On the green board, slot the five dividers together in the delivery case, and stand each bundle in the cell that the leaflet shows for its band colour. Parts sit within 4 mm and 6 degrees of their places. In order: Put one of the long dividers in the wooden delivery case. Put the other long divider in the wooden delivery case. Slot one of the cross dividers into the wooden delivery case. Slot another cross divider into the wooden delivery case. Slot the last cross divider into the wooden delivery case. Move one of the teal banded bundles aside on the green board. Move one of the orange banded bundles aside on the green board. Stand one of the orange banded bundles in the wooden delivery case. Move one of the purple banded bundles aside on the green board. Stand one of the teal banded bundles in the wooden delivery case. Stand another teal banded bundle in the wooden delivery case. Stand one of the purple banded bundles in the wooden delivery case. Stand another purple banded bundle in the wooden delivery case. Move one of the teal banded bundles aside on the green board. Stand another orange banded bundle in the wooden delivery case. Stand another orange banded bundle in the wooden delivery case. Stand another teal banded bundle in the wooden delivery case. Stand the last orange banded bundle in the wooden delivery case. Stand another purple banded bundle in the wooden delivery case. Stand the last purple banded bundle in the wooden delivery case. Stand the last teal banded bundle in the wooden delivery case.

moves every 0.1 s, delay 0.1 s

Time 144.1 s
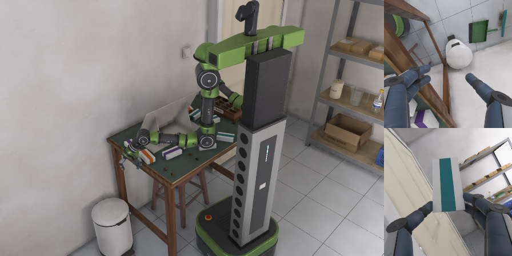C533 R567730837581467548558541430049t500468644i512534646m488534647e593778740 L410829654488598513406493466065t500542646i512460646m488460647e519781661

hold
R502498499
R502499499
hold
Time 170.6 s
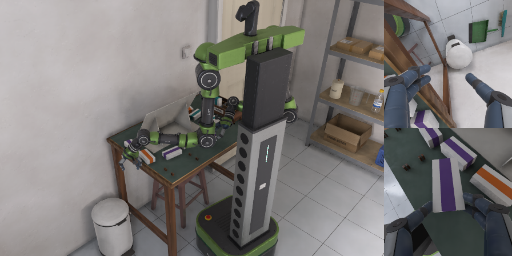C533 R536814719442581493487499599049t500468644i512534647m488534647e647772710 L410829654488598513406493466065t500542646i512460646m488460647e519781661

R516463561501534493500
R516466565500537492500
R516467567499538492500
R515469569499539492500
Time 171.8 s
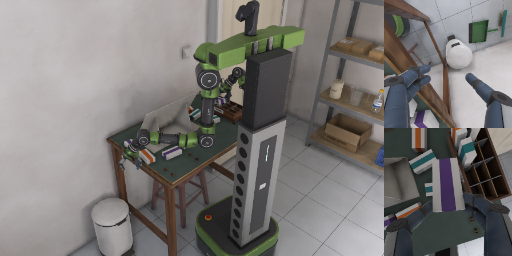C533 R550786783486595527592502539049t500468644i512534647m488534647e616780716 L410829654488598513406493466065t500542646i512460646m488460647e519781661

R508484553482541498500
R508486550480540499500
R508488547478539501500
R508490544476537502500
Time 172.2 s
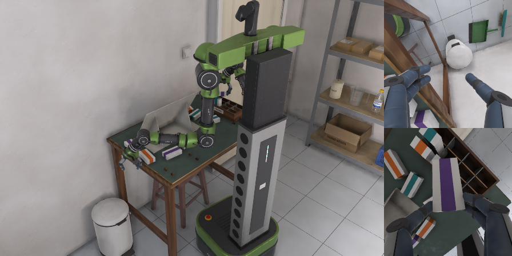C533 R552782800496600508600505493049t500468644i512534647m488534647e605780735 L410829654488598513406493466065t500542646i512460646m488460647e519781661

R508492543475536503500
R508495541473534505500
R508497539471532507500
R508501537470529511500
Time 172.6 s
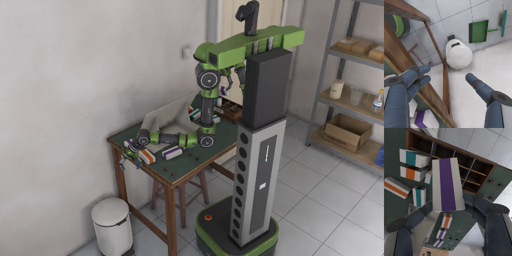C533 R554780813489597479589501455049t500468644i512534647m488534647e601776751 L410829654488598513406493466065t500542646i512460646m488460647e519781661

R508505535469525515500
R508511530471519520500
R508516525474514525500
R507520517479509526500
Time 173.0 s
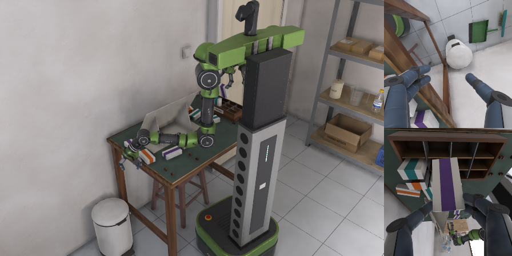C533 R555782822467583456577497436049t500468644i512534647m488534647e603774759 L410829654488598513406493466065t500542646i512460646m488460647e519781661

R505520511484506524500
R503515505491504516500
hold
hold
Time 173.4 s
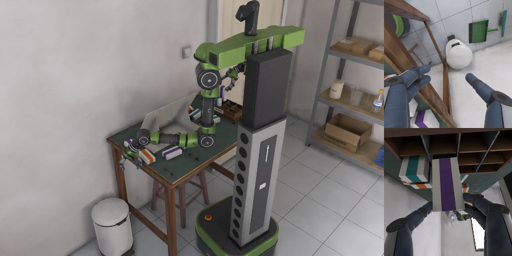C533 R556788826444563446572504431049t500468644i512534647m488534647e607774760 L410829654488598513406493466065t500542646i512460646m488460647e519781661

hold
hold
R500502497500500503500
R500506495500500505500
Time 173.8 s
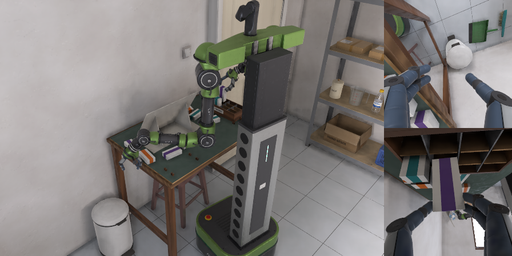C533 R556788826444563446572505430049t500468644i512534647m488534647e607774760 L410829654488598513406493466065t500542646i512460646m488460647e519781661

R500510495500501505500
R500513496
R500518498
R500522499
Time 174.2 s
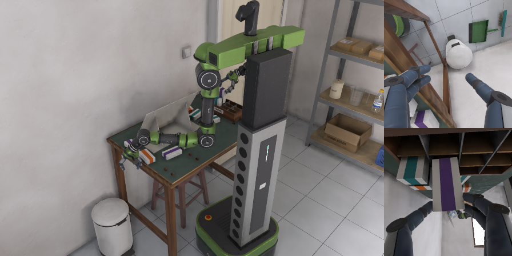C533 R556793825441560447571507430049t500468644i512534647m488534647e608775757 L410829654488598513406493466065t500542646i512460646m488460647e519781661

R500527500
R500528499
R500525499
R500519499
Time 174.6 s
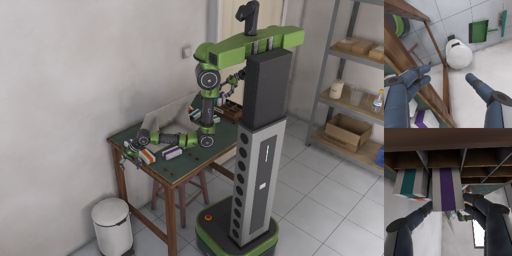C533 R556802825441560447571507430049t500468644i512534647m488534647e608775756 L410829654488598513406493466065t500542646i512460646m488460647e519781661

R501515499
R501513499t500520495i500481496m500481496
R501509499t500507499i500493499m500494499
Rt500499500i500501500m500501500
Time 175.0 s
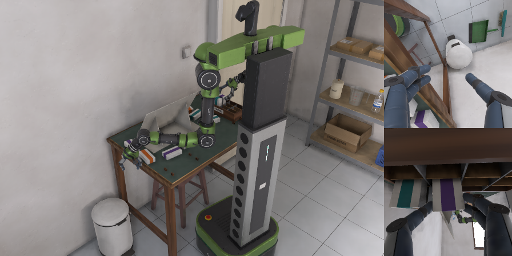C533 R556806825441560447571507430050t500467645i512534647m488534647e608775756 L410829654488598513406493466065t500542646i512460646m488460647e519781661

R502501499t500498500i500502500m500502500
R502501498t500498500i500503500m500503500
hold
hold
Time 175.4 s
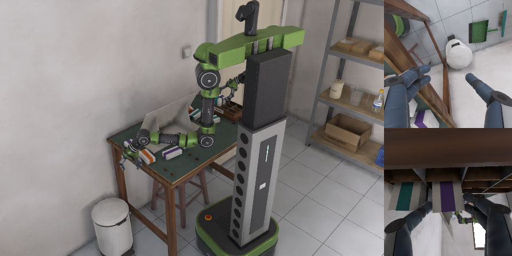C533 R556807824441560447571507430055t500464645i512537647m488537647e608775756 L410829654488598513406493466065t500542646i512460646m488460647e519781661

hold
R501492500
R501485501501499500500
R501480502
R501478502t500496500i500504500m500504500
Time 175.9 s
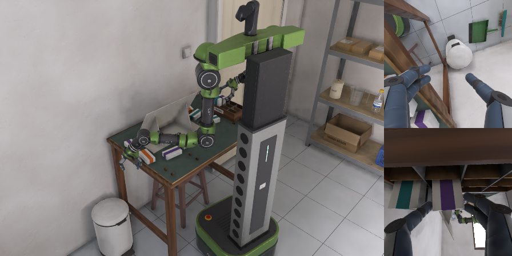C533 R556804825441561447571508430056t500464645i512537647m488537647e608775756 L410829654488598513406493466065t500542646i512460646m488460647e519781661

R501474503500499501500t500493500i500506500m500506500
R501472502501497502500
R500474492504490504500
R499479477507481506500t500498501
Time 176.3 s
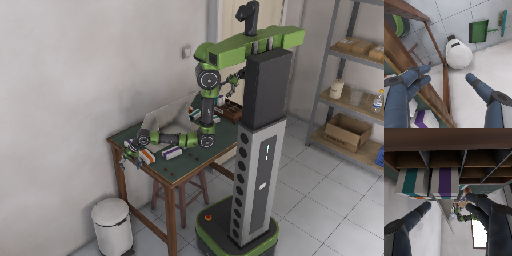C533 R556797826441560446572509431066t500459645i512541647m488541647e608774758 L410829654488598513406493466065t500542646i512460646m488460647e519781661

R494487457511473508500
R489493442513468509500
R483499432516466509500
R480502427517465510500
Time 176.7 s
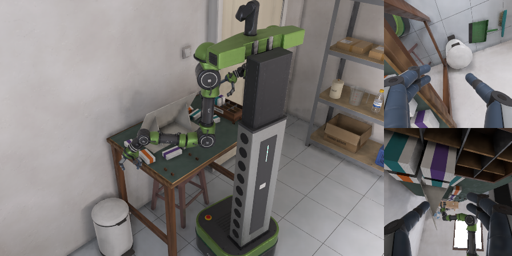C533 R554792812453563438587523457069t500457646i512542647m488542647e606776753 L410829654488598513406493466065t500542646i512460646m488460647e519781661

R477504425519466510500
R475506425519467511500
R473507425520468511500
R471508426521469512500
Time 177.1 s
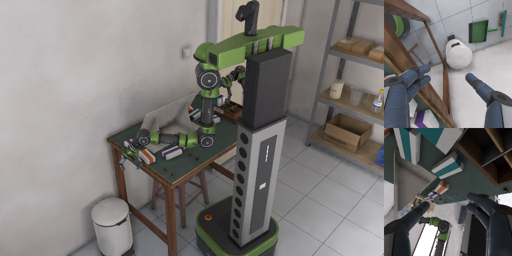C533 R547794788470573439593537499069t500457646i512542647m488542647e605779740 L410829654488598513406493466065t500542646i512460646m488460647e519781661

R469508427521470513500
R468509428521471514500
R467509430521472515500
R467509431521473515500
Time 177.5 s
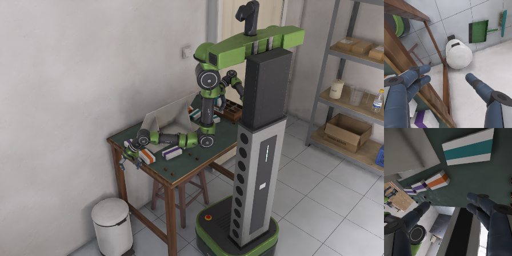C533 R537797765478583449580545539069t500457646i512542647m488542647e607781728 L410829654488598513406493466065t500542646i512460646m488460647e519781661

R465509433520473516500
R464509435520474517500
R462510437519474518500
R461510439519473519500
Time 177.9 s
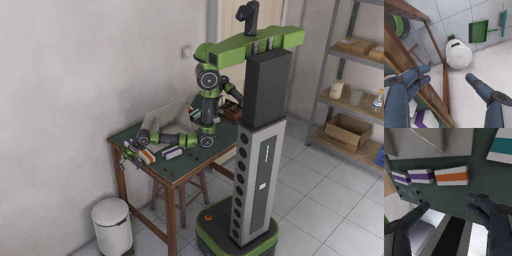C533 R525800744477590463556543571069t500457646i512542647m488542647e612781723 L410829654488598513406493466065t500542646i512460646m488460647e519781661

R459510440518472520500
R458511441517472521500
R456512442516471522500
R453512444515470522500
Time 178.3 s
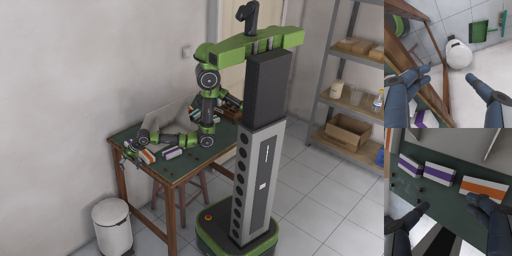C533 R511804725467591473521535591069t500457646i512542647m488542647e610781724 L410829654488598513406493466065t500542646i512460646m488460647e519781661

R451513447514468522500
R450514450514466522500
R450516454513465521500
R451518459512465519500
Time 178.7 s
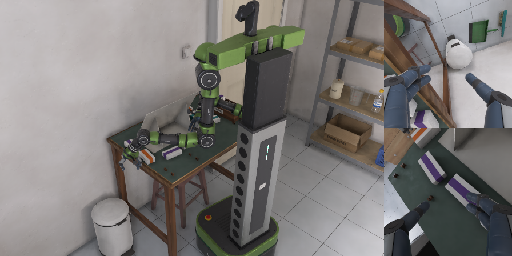C533 R495808708455586474480519596069t500457646i512542647m488542647e598780726 L410829654488598513406493466065t500542646i512460646m488460647e519781661

R458521468510468516500
R468522477508472513500
R482516487505481508500
R492508493
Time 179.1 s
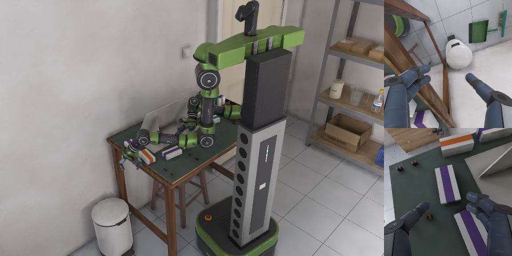C533 R481815697451581467446502584069t500457646i512542647m488542647e584777725 L410829654488598513406493466065t500542646i512460646m488460647e519781661

hold
hold
hold
hold
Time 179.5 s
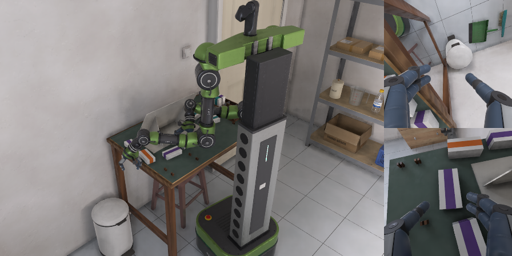C533 R480816696452580465441500581069t500457646i512542647m488542647e583777725 L410829654488598513406493466065t500542646i512460646m488460647e519781661

R497505501
R494511501500500501500
R494520501
R497526500
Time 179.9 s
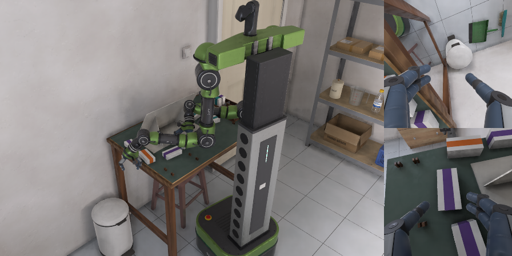C533 R479819696451580465441500581069t500457646i512542647m488542647e582776725 L410829654488598513406493466065t500542646i512460646m488460647e519781661

R500527500
R502523500t500504500i500496500m500496500
R502514500t500505500i500495500m500495500
R501507500i500495500m500495500
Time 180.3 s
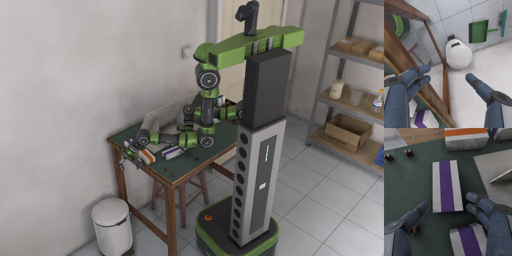C533 R478827696451580465441500581066t500458646i512541647m488541647e581776725 L410829654488598513406493466065t500542646i512460646m488460647e519781661

R501502500t500505500i500495500m500495500
Rt500505500i500495500m500495500
Rt500505500i500495500m500495500
Rt500505500i500495500m500495500
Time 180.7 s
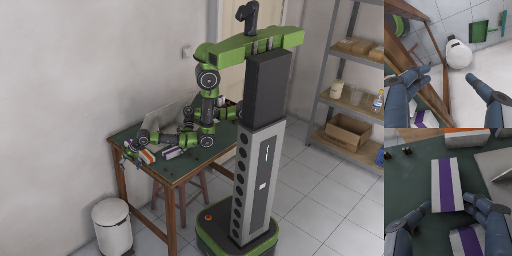C533 R478828696451580465441499581053t500465646i512535647m488535647e581776725 L410829654488598513406493466065t500542646i512460646m488460647e519781661

Rt500500499i500499500m500499500
Rt500511498i500492499m500492499
Rt500522494i500484497m500484497
Rt500530490i500478494m500477494
Ri500478494
Ri500476494m500476494
